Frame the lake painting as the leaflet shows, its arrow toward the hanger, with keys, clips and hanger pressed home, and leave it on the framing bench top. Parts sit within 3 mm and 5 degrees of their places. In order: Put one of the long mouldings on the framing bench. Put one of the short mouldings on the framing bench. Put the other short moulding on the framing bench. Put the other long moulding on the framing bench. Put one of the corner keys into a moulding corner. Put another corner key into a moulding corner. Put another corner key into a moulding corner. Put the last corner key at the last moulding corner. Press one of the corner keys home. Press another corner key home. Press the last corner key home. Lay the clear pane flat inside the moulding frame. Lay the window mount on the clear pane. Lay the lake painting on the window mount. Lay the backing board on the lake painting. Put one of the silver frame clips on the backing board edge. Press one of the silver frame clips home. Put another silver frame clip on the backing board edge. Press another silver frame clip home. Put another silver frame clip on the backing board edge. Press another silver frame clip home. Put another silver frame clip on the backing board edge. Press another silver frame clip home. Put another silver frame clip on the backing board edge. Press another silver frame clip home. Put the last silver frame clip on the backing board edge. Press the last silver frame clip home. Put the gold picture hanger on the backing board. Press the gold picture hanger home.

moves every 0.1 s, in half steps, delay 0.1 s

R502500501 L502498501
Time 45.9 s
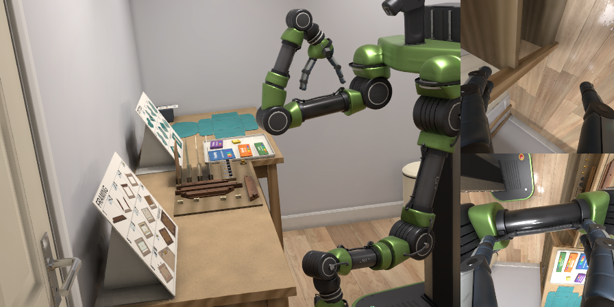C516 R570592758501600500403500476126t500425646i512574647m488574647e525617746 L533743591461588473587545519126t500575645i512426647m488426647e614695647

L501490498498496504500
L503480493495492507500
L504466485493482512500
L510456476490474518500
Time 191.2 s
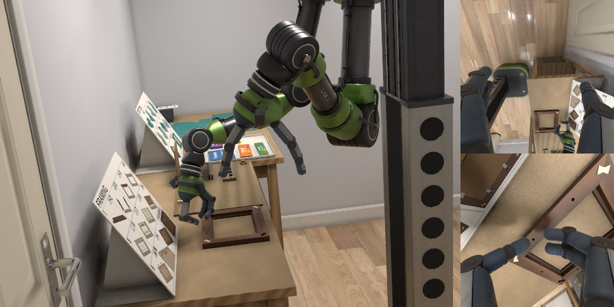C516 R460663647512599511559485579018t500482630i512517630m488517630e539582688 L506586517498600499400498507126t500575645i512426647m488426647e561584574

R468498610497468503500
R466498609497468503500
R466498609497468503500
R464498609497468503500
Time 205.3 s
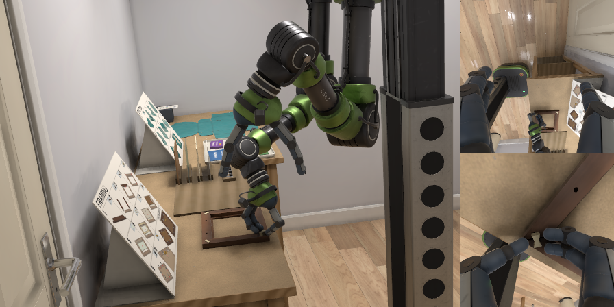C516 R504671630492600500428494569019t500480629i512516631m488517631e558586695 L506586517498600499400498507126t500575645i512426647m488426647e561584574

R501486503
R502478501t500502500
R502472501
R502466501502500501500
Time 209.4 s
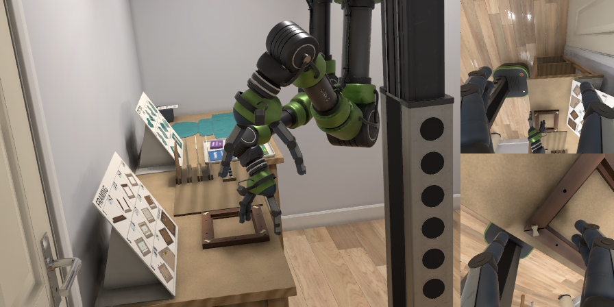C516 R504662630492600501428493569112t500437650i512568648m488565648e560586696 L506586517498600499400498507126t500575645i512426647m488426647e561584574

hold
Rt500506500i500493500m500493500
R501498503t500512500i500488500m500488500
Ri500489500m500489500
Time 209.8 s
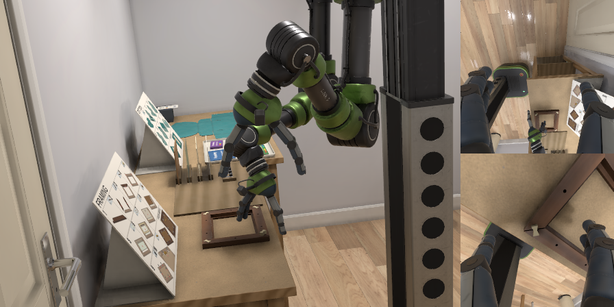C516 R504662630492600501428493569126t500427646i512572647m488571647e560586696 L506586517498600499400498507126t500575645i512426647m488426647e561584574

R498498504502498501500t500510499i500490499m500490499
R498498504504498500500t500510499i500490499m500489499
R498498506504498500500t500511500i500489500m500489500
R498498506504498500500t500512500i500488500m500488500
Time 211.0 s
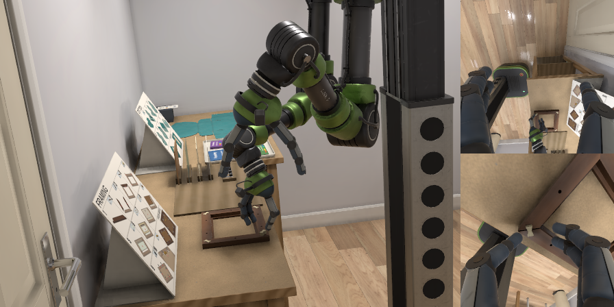C516 R502662631491599506426489566040t500471646i512529647m488527647e558586694 L506586517498600499400498507126t500575645i512426647m488426647e561584574

R498502506t500506498i500496499m500496499
R500502504t500502500i500498500m500498500
R500500504t500504499i500496499m500497499
Rt500513496i500489497m500490497
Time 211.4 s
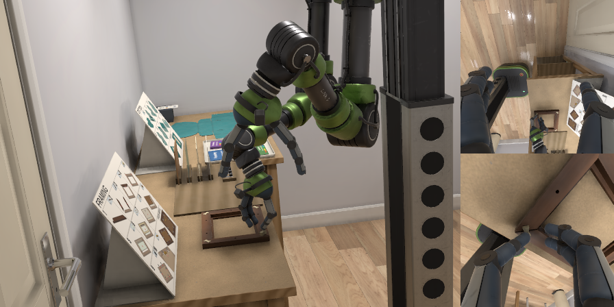C516 R501663632491599507426489566021t500481645i512520646m488518646e557586694 L506586517498600499400498507126t500575645i512426647m488426647e561584574

Rt500501500i500499500m500499500
Rt500507498i500494499m500494499
Rt500495503i500503502m500503502
Rt500496502
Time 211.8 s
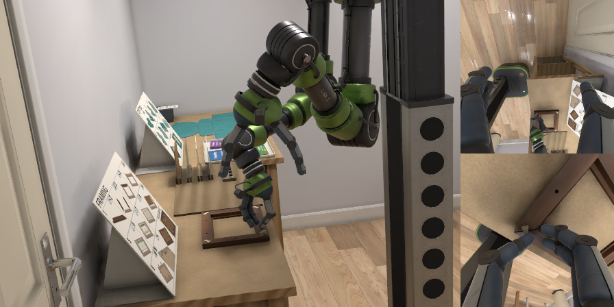C516 R501663632491599507426489566008t500488643i512513645m488512645e557586694 L506586517498600499400498507126t500575645i512426647m488426647e561584574

Ri500503501
hold
R502500501501500503500
R503502499504500506500
R505504498506500507500
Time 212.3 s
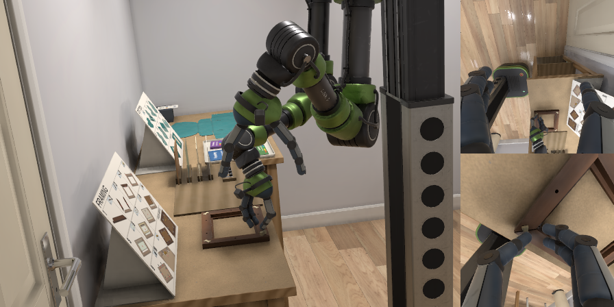C516 R501663632491599507426488566015t500483646i512516647m488515647e557586694 L506586517498600499400498507126t500575645i512426647m488426647e561584574

R505504498508500508500
R505504498508500508500
R504504500505500509500
R504504500504500506500
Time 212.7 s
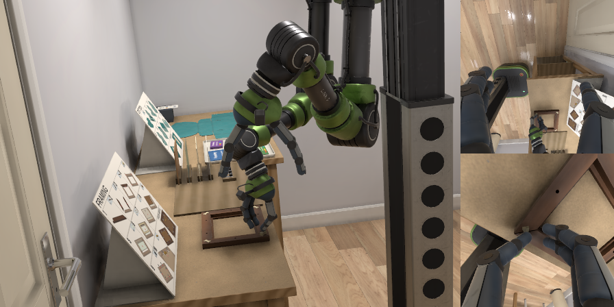C516 R502664632487599511426483566015t500483646i512516647m488515647e558586694 L506586517498600499400498507126t500575645i512426647m488426647e561584574

R504504502
R502504501
R502504501
R502506501
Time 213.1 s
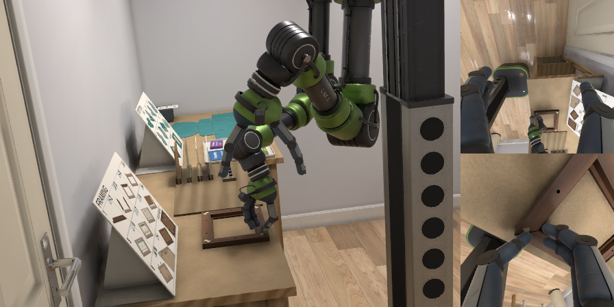C516 R502665631485598513427480565015t500483646i512516647m488515647e558586694 L506586517498600499400498507126t500575645i512426647m488426647e561584574

hold
R501504503
R503504503
R503506503
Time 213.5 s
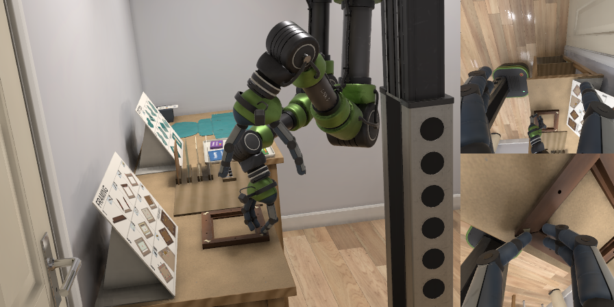C516 R502666631485598513427480565015t500483646i512516647m488515647e558586694 L506586517498600499400498507126t500575645i512426647m488426647e561584574

R503508503
R501508503
R501508503
R500508504t500498501
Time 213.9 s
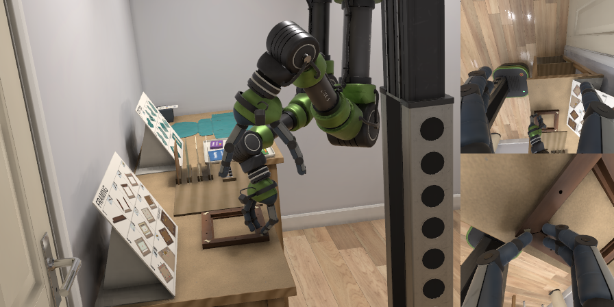C516 R502666631485598513427480565014t500484645i512516647m488515647e558586694 L506586517498600499400498507126t500575645i512426647m488426647e561584574

R500510504
R500512504t500497501
R500514504
R500514504t500496502
R500516504
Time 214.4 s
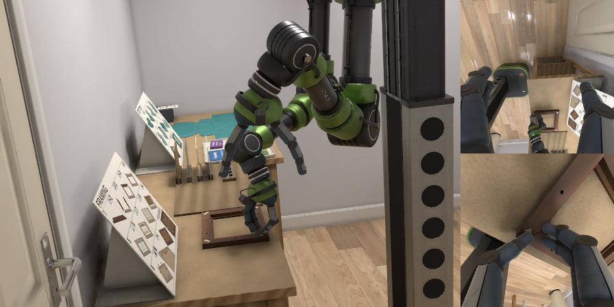C516 R502667631485598512427481565013t500486644i512516647m488515647e557586693 L506586517498600499400498507126t500575645i512426647m488426647e561584574

Rt500494503
R499500502500500500500
R498500504t500492504
Rt500492504
Rt500492503
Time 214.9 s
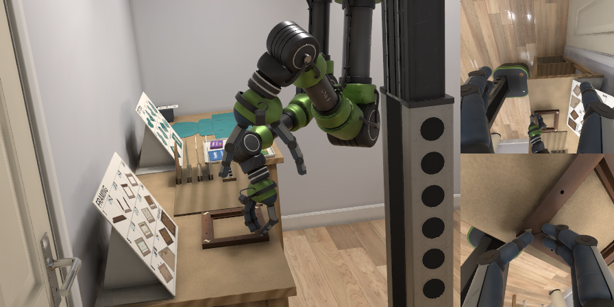C516 R502667631485598512427481565013t500485645i512516647m488515647e557586693 L506586517498600499400498507126t500575645i512426647m488426647e561584574

hold
Rt500492502
R501502503501498503500
R495488502501494503500
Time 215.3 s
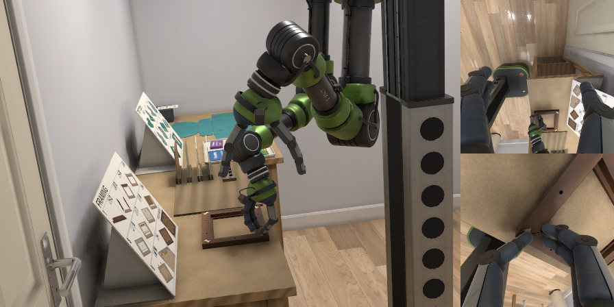C516 R502666631485598512427481565014t500484645i512516647m488515647e557586693 L506586517498600499400498507126t500575645i512426647m488426647e561584574

R488472502501486503500t500492502
R479466498500474500500
R471470496500466500500t500502499
R467482497500460500500t500505498
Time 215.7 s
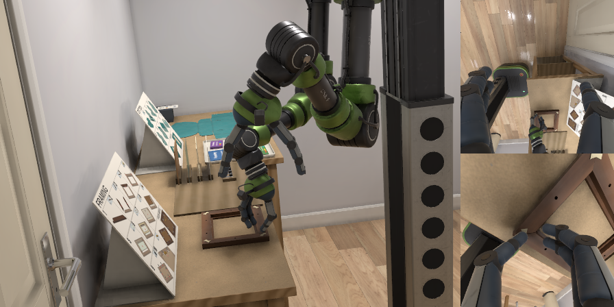C516 R499662631483598511420480556021t500477647i512516647m488515647e556586692 L506586517498600499400498507126t500575645i512426647m488426647e561584574

R465490496502458501500t500506498
R465496496502456501500
R464498493502456501500
R465500496500456500500
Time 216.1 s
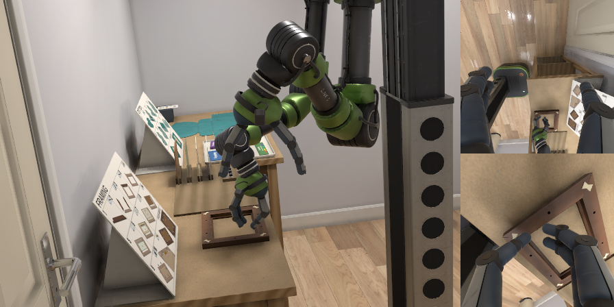C516 R494661630481598507410480538016t500482645i512516647m488515647e552585689 L506586517498600499400498507126t500575645i512426647m488426647e561584574

R465498496500456500500
R465498496500456500500
R465498496502456501500
R463498495502456501500
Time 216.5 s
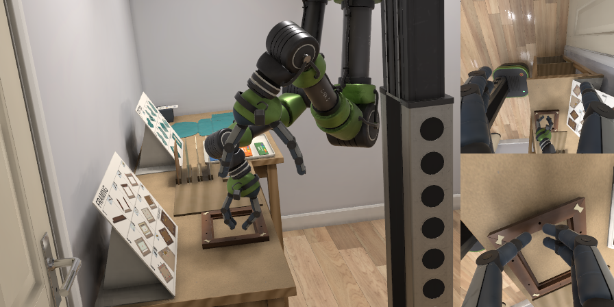C516 R487661628480598502403480514016t500483645i512516647m488515647e547583685 L506586517498600499400498507126t500575645i512426647m488426647e561584574

R465498496502456501500
R463498495500456500500
R465498496500456500500
R465498496500456500500
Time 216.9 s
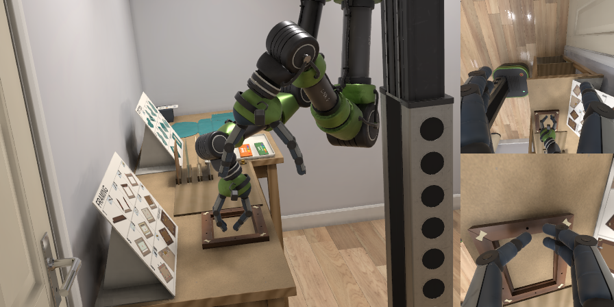C516 R481661627480598498403479489016t500483645i512516647m488515647e541581681 L506586517498600499400498507126t500575645i512426647m488426647e561584574

R465498496500456500500
R465498496502456501500
R463498495502456501500
R463498495502456501500
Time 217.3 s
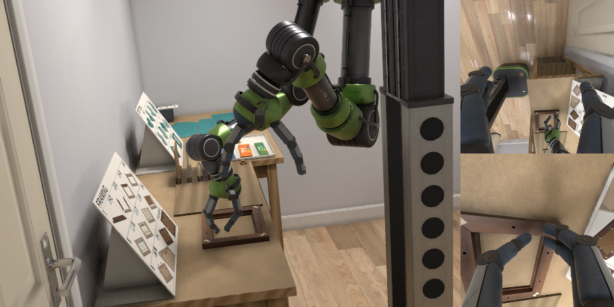C516 R475661626481598493409480465016t500483645i512516647m488515647e535579677 L506586517498600499400498507126t500575645i512426647m488426647e561584574

R462498497500456500500
R462500497500456500500
R462500497499458502500
R467506497502460501500
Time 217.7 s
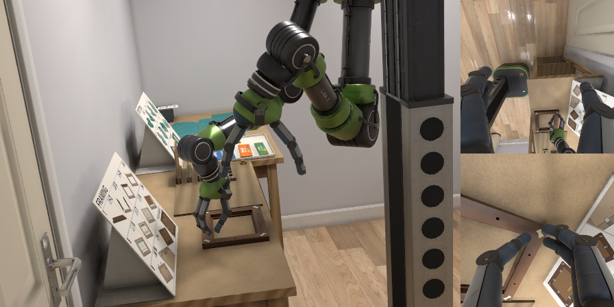C516 R468661625484598488422480441016t500483645i512516647m488515647e528574672 L506586517498600499400498507126t500575645i512426647m488426647e561584574

R469512495501466503500
R476516496500474500500
R481516498500480500500
R489510500
